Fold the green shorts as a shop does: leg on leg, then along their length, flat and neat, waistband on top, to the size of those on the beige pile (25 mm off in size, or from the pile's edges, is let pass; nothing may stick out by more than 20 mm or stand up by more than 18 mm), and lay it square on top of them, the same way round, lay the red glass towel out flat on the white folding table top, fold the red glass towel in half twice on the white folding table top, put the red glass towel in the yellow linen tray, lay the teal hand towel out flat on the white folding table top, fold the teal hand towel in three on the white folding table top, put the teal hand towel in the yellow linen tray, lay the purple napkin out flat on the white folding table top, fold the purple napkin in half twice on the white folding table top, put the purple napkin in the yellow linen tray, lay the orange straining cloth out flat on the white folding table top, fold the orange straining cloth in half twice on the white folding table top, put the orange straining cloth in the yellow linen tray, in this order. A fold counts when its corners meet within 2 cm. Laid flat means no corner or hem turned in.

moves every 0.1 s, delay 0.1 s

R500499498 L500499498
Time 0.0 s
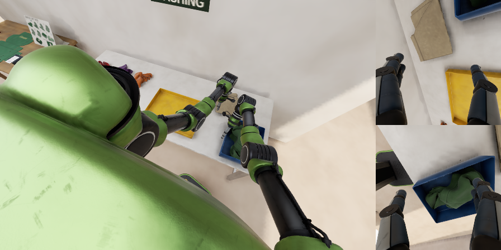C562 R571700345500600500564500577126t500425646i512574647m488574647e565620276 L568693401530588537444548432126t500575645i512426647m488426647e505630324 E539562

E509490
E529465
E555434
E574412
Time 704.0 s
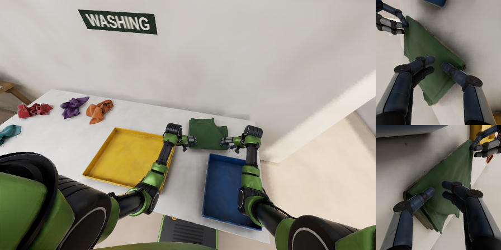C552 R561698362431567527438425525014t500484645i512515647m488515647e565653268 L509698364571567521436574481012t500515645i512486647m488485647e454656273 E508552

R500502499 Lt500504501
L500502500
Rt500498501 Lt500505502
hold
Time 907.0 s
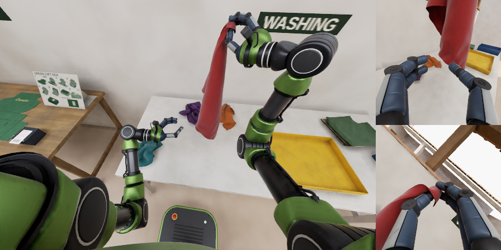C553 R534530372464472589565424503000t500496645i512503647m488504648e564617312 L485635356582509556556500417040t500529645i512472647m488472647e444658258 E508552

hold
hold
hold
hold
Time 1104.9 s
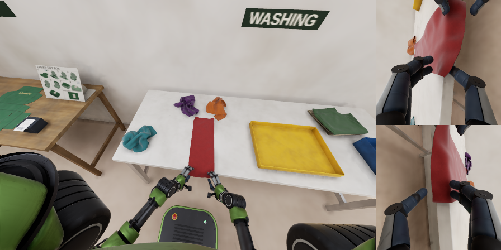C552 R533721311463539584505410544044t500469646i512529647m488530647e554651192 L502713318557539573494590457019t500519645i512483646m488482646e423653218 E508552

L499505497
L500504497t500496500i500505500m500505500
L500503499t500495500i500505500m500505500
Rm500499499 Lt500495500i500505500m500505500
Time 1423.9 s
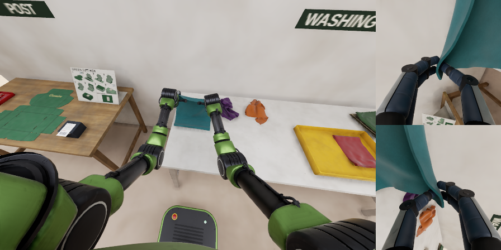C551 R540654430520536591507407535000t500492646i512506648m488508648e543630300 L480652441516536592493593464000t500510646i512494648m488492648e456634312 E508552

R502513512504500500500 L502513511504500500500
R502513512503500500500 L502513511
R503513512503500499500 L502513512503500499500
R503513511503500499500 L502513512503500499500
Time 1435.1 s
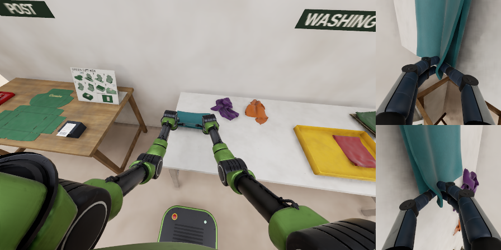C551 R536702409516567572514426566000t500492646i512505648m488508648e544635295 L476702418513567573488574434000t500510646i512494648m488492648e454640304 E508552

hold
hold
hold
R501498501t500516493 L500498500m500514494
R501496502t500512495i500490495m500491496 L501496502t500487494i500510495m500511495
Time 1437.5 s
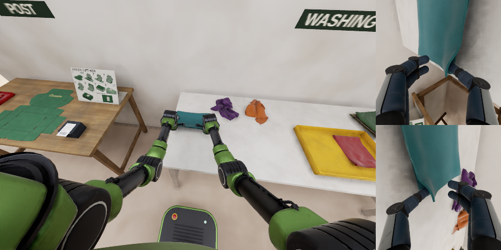C551 R536699407515567573514426566037t500473645i512527646m488527646e544637294 L476699416513567573488574434036t500527645i512474646m488474646e454642302 E508552

R499499488t500504499i500497499m500497499 L499499488
R498499487t500500501i500500501m500500501 L499499487
R498499488t500504499i500497499m500497499 L499499488
R498499488t500499500i500501500m500501500 L499499487
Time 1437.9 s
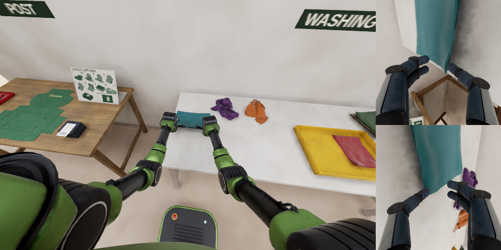C551 R535699403515567573514426566034t500474645i512526646m488526647e544640289 L475699412513567573488574434036t500527645i512474646m488474646e453644298 E508552

R499499488i500499500m500499500 L499499488t500496499i500503499m500503499
R499498488t500499500i500501500m500501500 L499498488t500499500i500502500m500502500
R499498488t500504500i500498500m500497500 L498498488t500496499i500503499m500503499
R499497488t500501500i500499500m500499500 L498497488t500500501i500501501m500501501
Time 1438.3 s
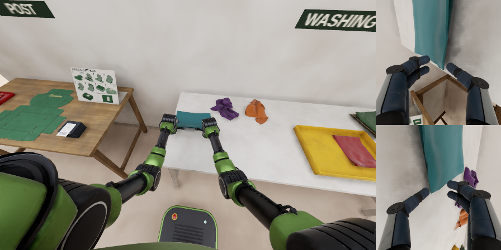C551 R535699399515567573514426566034t500474645i512525646m488525646e545642285 L474699408513567573488574434032t500525645i512476646m488476646e453646294 E508552

R499497488t500503500i500497500m500497500 L498497488t500497500i500502500m500502500
R499496488t500499501i500499501m500499501 L499495488t500501501i500500501m500500501
R499495489t500503500i500498500m500498500 L499494489
R499495489t500499500i500500501m500500501 L499494489
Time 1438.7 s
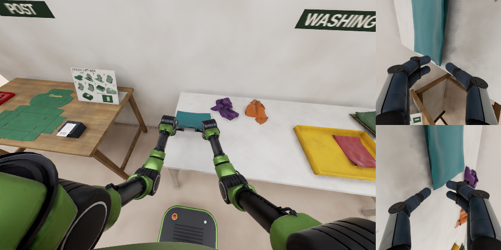C551 R534698395515567573514426566030t500476645i512523647m488523647e545644282 L474698404513567573488574434029t500523645i512477646m488477647e452648290 E508552

R499494491t500499500m500501500 L499495491
R499495492m500501500 L499496493
hold
Ri500500499
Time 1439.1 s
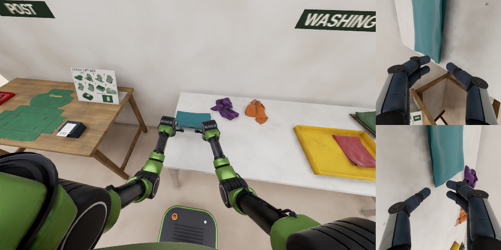C551 R534696392515567573514426566031t500476645i512523647m488523647e545646279 L473696401513567573488574434031t500524646i512476647m488476647e451649287 E508552

L500499498
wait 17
R499499502m500499500 L502499502500501500500i500501500m500501500
R498499505500499500500 L503499504t500499500
R497499510500498500500t500504499i500498500m500497499 L505498508499502501500i500502500m500502500
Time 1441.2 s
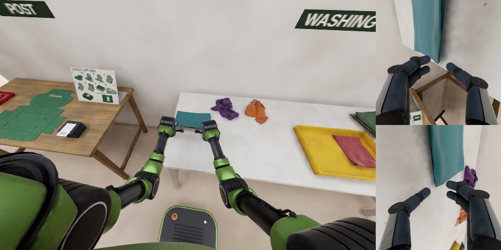C551 R534696392515567573514426566031t500476645i512523646m488523647e545646278 L473696401513567573488574434031t500524646i512476647m488476647e451650287 E508552

R496499513499497500500t500502500m500498500 L507498511i500501500m500501500
R496499516499497500500t500503499m500497499 L508498514499502500500t500495499i500504499m500504499
R496498517499497500500t500501500i500498500m500499500 L508498514499502500500t500499500i500501500m500501500
R497499517499497500500t500503500i500498500m500498500 L508498515499503500500t500496499i500503499m500503499
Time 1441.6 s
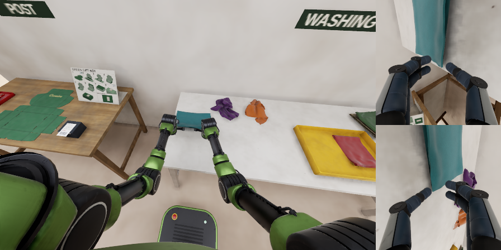C551 R533696397513568572512426567026t500478645i512522646m488521646e544644283 L476696405514568572486573434028t500523646i512478647m488478647e453648291 E508552

R497499517499496500500t500501501 L507498515499503500500t500499500i500501500m500501500
R498499517499496500500t500502500i500498500m500498500 L506499516499503500500t500496499i500503499m500503499
R499499516499496500500t500500501m500499500 L505499516t500500501i500501500m500501500
R501499515t500504499i500498500m500498500 L504499516499502500500t500497499i500502500m500502500
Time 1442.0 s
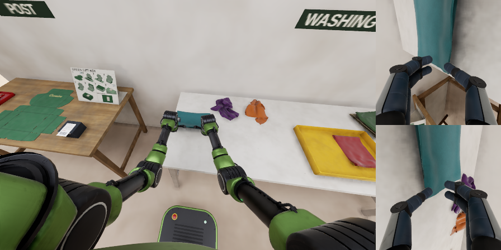C551 R531696403510569572509427568023t500480645i512520646m488519646e543639290 L478696411516569571484573433022t500520645i512480646m488480646e454644298 E508552

R502500514t500500501i500500501m500500501 L504499517t500501501i500499501m500499501
R502501514t500499500 L503501517t500501500i500500501m500500501
R502503514t500499500i500500501 L503502517t500501500
R502503513i500499500 L503504516i500501500m500501500
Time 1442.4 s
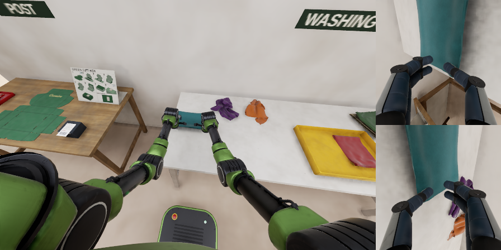C551 R532697409509569572507428569021t500481646i512519647m488519647e543635296 L480696417517569570483572433021t500519645i512481647m488481647e455640304 E508552

R502505512 L503506515
R502508510 L502509513
R502510509 L502510510
R501510505 L501510506
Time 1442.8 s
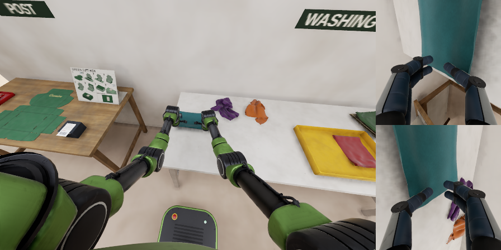C551 R532699414509569572507428569021t500481645i512519647m488519647e543629302 L481699423518569570483572433021t500519645i512481647m488481647e456635311 E508552

R501509501 L501509502
hold
L500502498
Lt500500501
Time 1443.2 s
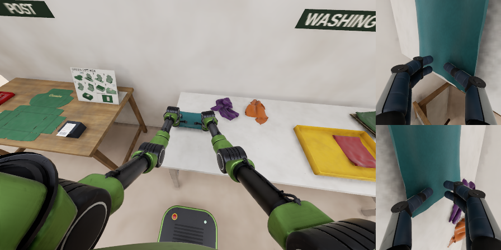C551 R533703415509569572507428569021t500481645i512519647m488519647e542626305 L481702424517569570483572433021t500519645i512481647m488481647e457632314 E508552

R500499499
R500499499
Lt500501500
hold
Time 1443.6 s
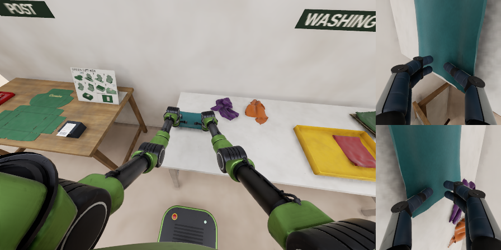C551 R533703416508569572507428569021t500481645i512519647m488519647e542625305 L481703424517570570483572433020t500519646i512481647m488481647e457632314 E508552

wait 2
R501500498 L500500499
R501502498 L500501499
R500502498 L500502499
R500502499 L500502498
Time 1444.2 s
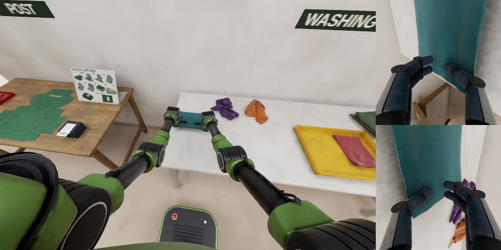C551 R533703415508569572507428569021t500481645i512519647m488519647e542625305 L481703425517570570483572433021t500519645i512481647m488481647e457632314 E508552

R500501499 L500502498
hold
Rt500499501 L500501499t500502501
L500501499
hold
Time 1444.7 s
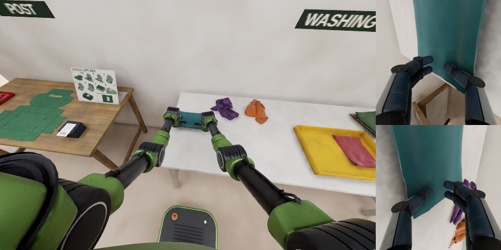C551 R533704416508569572507428569020t500481645i512519647m488519647e542624306 L481703425517570570483572433020t500518645i512481647m488481647e457632315 E508552

hold
R501501497500499501500 L500501497t500503501
R501502495t500498501 L500501495
R501502492 L500501492
R500501489 L500500489
R499500487 L500500488t500503500
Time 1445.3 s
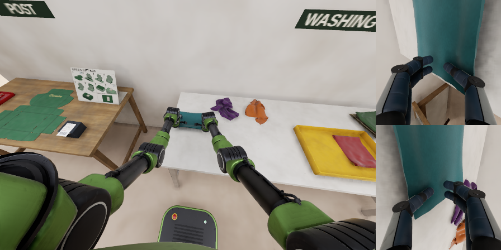C551 R533704415507569572507428569019t500482645i512519647m488519647e543626305 L481704424517570570483572432020t500519646i512481647m488481647e457633313 E508552

R499500486t500496501 L499499487
R499500486t500495500 L499500487t500503500
R499500486 L499500488
R499500487t500495500 L499500487
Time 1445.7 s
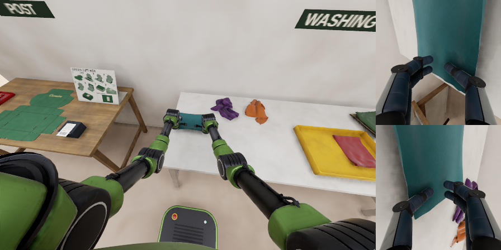C551 R532704411507569572508428569020t500482645i512519647m488519647e543631300 L480704420517569570483572433021t500520645i512481647m488481647e456637309 E508552

R499500486t500495501 L498500487
R499500487 L498500487
R498501486 L498499487
R498500487 L499499487
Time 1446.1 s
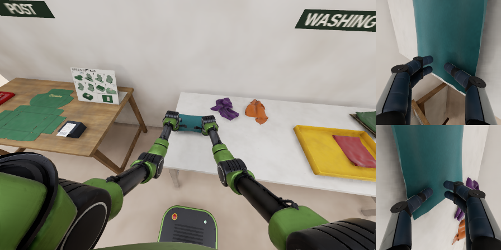C551 R532704407507569572508428569021t500481645i512519647m488519647e544636295 L480704416518569570483572433021t500520645i512481647m488481647e455640304 E508552

R498501487 L499499488
R499501487t500496502 L499500488t500502501
R499501487 L498500488
R499501487 L498500487
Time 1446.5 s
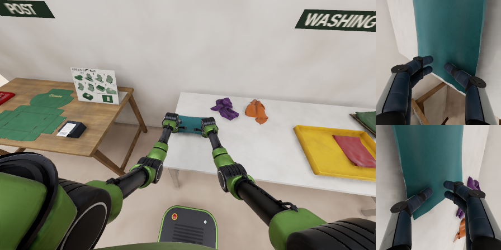C551 R531704403507569572508428569021t500480645i512519647m488519647e544639290 L480704412517569570483572433021t500520645i512481647m488481647e455643300 E508552

R499501487 L498499487
R499501486 L499499488
R499501486 L499500487
R499501486 L499500488
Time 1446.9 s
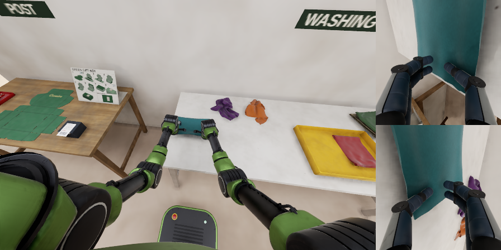C551 R531704399507569572508428569021t500481646i512519647m488519647e544642286 L479704408517569570483572433021t500520646i512481647m488481647e454645296 E508552

R499501488 L498500487
R499501489 L498500490
R499501492 L499500492
R499501494
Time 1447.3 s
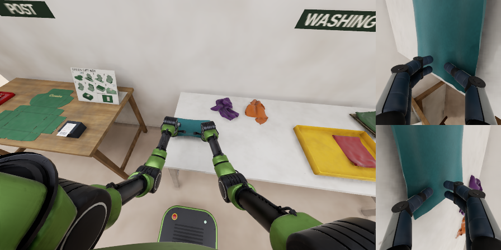C551 R530704395507569572508428569021t500481646i512519647m488519647e544644282 L478704404517569570483572433021t500520646i512481647m488481647e453647292 E508552

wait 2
Rt500495501
hold
L500499498
R500500495 L500499496
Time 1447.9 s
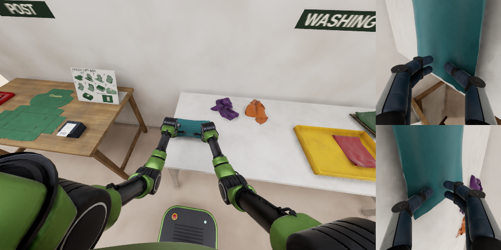C551 R530704394507569572507428569021t500481646i512519647m488519647e545645281 L478704403517569570483572433021t500520646i512481647m488481647e453648291 E508552

R499500491 L499500492
R498500486t500495500 L499500487
R498500482 L498500482
R498500480 L498500480
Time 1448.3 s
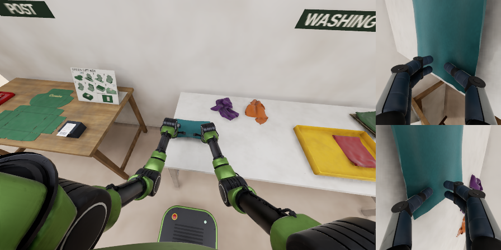C551 R530704392507569572508428569022t500480646i512519647m488519647e545646279 L478704401517570570483572433021t500520646i512481647m488481647e452649289 E508552

R498500480t500496501 L498500480
R498500480t500497501 L498500480
R498501480 L498500480
R498501479 L498500480
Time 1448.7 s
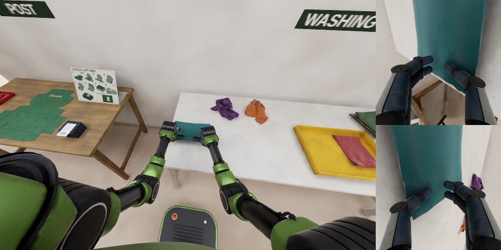C551 R529704386507569572508428569023t500479645i512519647m488519647e545649273 L477704394517569570483572433021t500520646i512481647m488481647e451651282 E508552

R498500479t500498501 L498499480
R497500479 L498499480
R497500480 L498499480
R497500480 L498500480
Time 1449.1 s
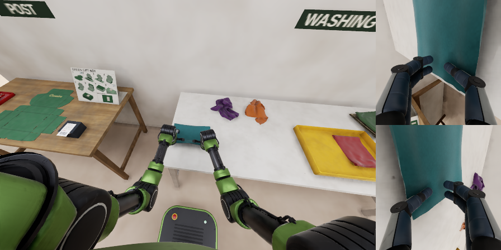C551 R528704379507569572508428569022t500480645i512519647m488519647e546651267 L476704388517569570483572433021t500520646i512481647m488481647e450653276 E508552

R498500479t500498501 L497500480
R498500479 L497500480
R498501479 L498499480
R497501480t500498501 L498499480
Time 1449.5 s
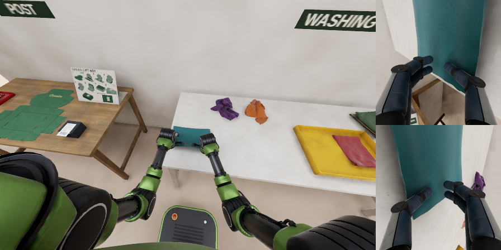C551 R527704372507569572508428569022t500480646i512519647m488519647e547653261 L475704381517569570483572433021t500520646i512481647m488481647e448655269 E508552

R497500480 L498500481
R497500480 L497500481
R498500480 L497500480
R498500480 L498500480
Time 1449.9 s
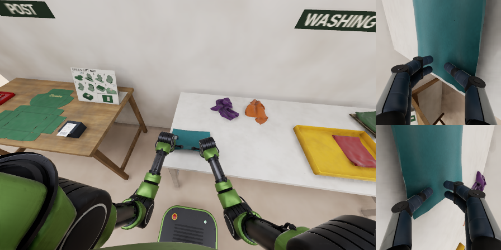C551 R526704366507569572508428569021t500481646i512519647m488519647e548654255 L474704374517569570483572433021t500520646i512481647m488481647e447656263 E508552

R498500479 L498500480t500501500
R497500479 L498500480
R497500480 L497500480
R498500480 L497500480
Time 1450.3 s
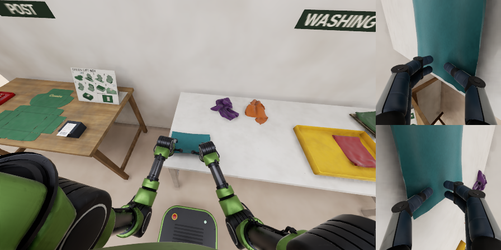C551 R525704359507569572508428569021t500481646i512519647m488519647e550656249 L474704368517569570483572433021t500519645i512481647m488481647e445656257 E508552

R498500480 L498500480
R498500479 L498500480t500502501
R497500480 L498500480
R497500480t500498500 L498500480
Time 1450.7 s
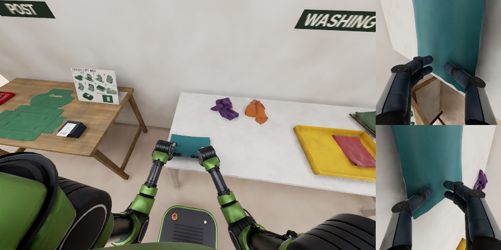C551 R524704352507569572508428569021t500480646i512519647m488519647e551656243 L473704361517569570483572433021t500519645i512481647m488481647e444656250 E508552

R497500481 L498500480
R498500481 L498500480
R498500481 L497500480
R498500480 L497499480
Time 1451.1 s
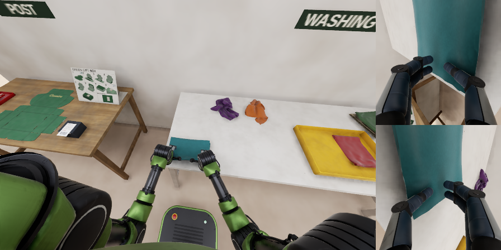C551 R523704346507569572508428569021t500481645i512519647m488519647e553656238 L472704354517570570483572433021t500519646i512481647m488481647e442656244 E508552

R498499480 L498500481
R498499483 L499499484t500503500
R498500487t500497501 L499500487
R499500492
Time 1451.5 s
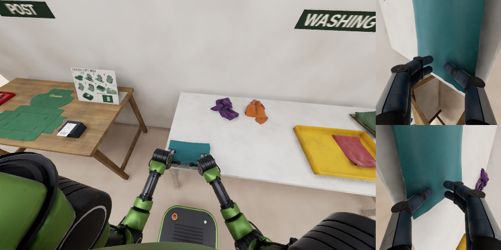C551 R523704339507569572507428569021t500481645i512519647m488519647e556656233 L471704348517570570483572433021t500519646i512481647m488481647e440655238 E508552

L499500496
hold
hold
hold
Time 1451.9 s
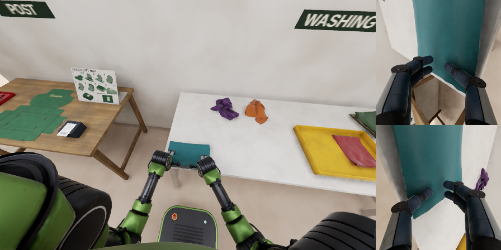C551 R524701338506569572507428569022t500480646i512519647m488519647e560653232 L473701346517569570484572432021t500520645i512481647m488481647e442651235 E508552

R500497499t500498500 L500497499
R500495500499500500500 L500494499t500501501
R500491500 L500491500500499500500
R500488501 L499488500
R501486502499501500500t500501500 L499486502499500501500t500499500
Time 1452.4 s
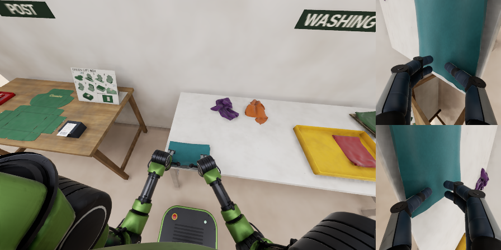C551 R524699338506570571507429570023t500479646i512519647m488519647e559653233 L472699346516570570484572432022t500521646i512481647m488481647e442651235 E508552

R502486504498501500500t500502500 L499486504497500501500
R504488506497502500500 L499488507496500501500
R505490509496502500500 L499490509
R505492511 L498492510497500501500
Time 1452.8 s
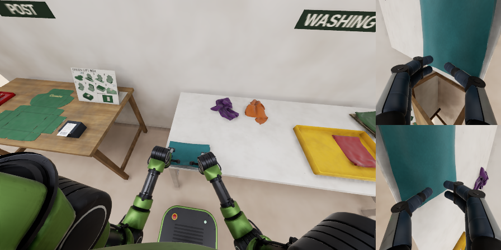C551 R525694340507572569508430571022t500480646i512519647m488519647e558653235 L472694348515572568483569430022t500520646i512481647m488481647e444652239 E508552

R505494511497501501500 L498493509
R504495509498501501500 L499494508498500501500
R503496506498501500500 L499496506
R502498503 L500498504499500500500
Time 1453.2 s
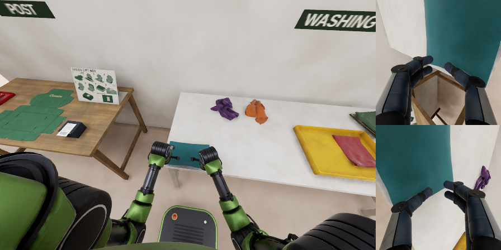C551 R525696343508574567510433573021t500480646i512519647m488519647e553656239 L470695351516574565482567428022t500520646i512481647m488481647e442656244 E508552

hold
R501499500
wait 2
R501500502 L500499502
R502500506 L499499506
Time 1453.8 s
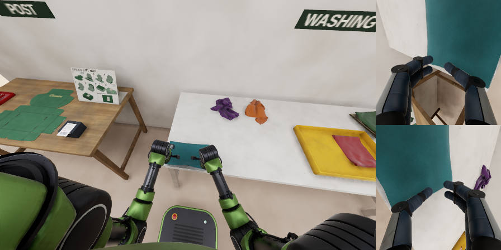C551 R525695344509575566510434574021t500480646i512519647m488519647e552656241 L470695352516574565482567428022t500520646i512481647m488481647e442656246 E508552

R504499511500501500500 L498499511499499500500
R505499514 L498499514
R506499517499502501500 L498499516499499500500
R506499517 L498499516499499501500
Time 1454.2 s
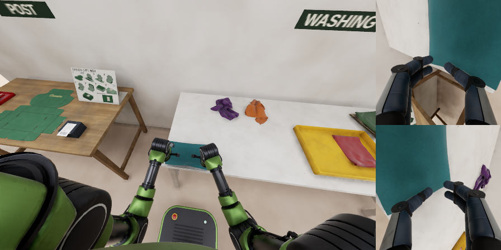C551 R526695347510575566511434574021t500480646i512519647m488519647e552656243 L469695356515575564482566427022t500520646i512481647m488481647e443656250 E508552

R507498517 L498499517
R506498517499501500500 L498499517499499500500
R507499517 L498499516499499500500
R506499517499501500500 L498499517499498500500
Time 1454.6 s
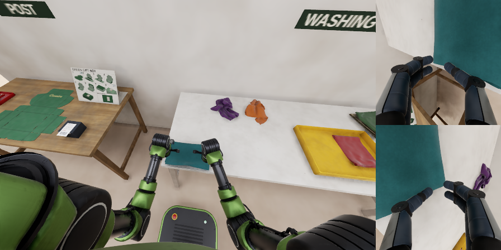C551 R529695353510576565512435575021t500480646i512519647m488519647e550656249 L468695361514576564483565426022t500520646i512481647m488481647e445656256 E508552

R506499517500501500500 L498500517
R506499517500501500500 L499499517
R506501517500501500500 L499501516
R506502517 L500502516
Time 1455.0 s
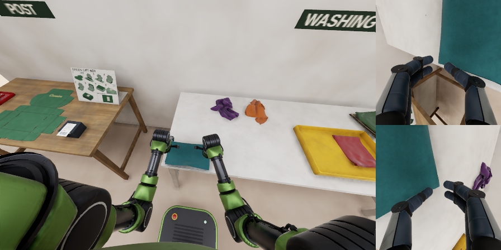C551 R531695360511576564513435575021t500480646i512519647m488519647e549655255 L468695368513577563484564425022t500520646i512481647m488481647e446656262 E508552

R506504516 L499506516
R506506515 L500507515
R504510512 L500511512
R502513509 L500513508
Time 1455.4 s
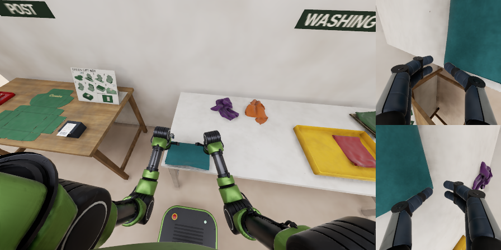C551 R533697366511576564514435575021t500480646i512519647m488519647e548653260 L468697373513577563484564425022t500520646i512481647m488481647e447655267 E508552

R501513504 L500513504
R500511501 L500510501500500500500
R500506499
L500502499
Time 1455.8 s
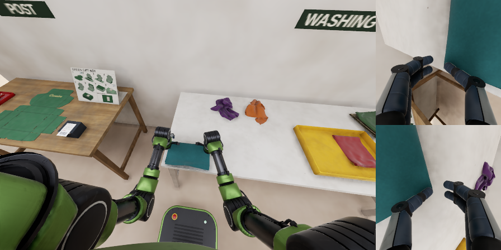C551 R534701368511576564514435575021t500480646i512519647m488519647e548653261 L468702376513577563484564425022t500520646i512481647m488481647e447655269 E508552

hold
hold
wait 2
R500500499 L500500499
R500502499 L500501499
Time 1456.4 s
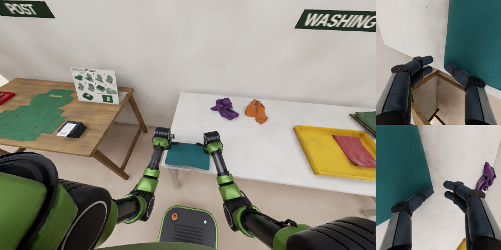C551 R534702368511576564514435575021t500480646i512519647m488519647e548653261 L468702376513577563484564425022t500520646i512481647m488481647e447655269 E508552

R500503499 L500502499
R500503499 L500502499
R500503499 L500502499
R500503499
